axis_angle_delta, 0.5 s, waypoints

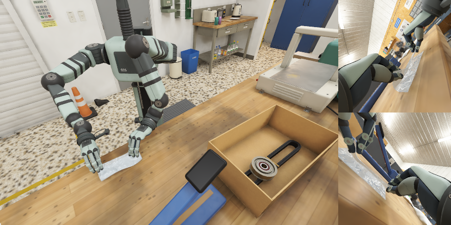R 660 42 31, 56 48 -68, 52 43 74, 0, tips 12 30 106, 17 42 106, 4 42 107, -10 39 103. L 589 140 32, 67 -16 -73, -70 19 -68, 0, tips 14 -31 106, 19 -43 106, 3 -41 106, -10 -38 102. Camera 933 357 522, -77 -14 -62, -14 99 -5

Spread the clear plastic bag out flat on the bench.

right position: -0.8 0.0 -0.8; rotation: -0.55 0.63 -0.55 8.8; gripper: 0.0; thumb: 0.3 2.1 -0.7; index: 0.0 -1.2 -0.5; middle: 0.0 -0.7 -0.4
left position: -0.5 0.0 -0.7; rotation: 0.12 0.53 -0.84 5.7; thumb: -0.1 -1.2 -0.4; index: -0.1 0.8 -0.3; middle: 0.0 0.3 -0.2; ring: 0.0 0.0 0.0
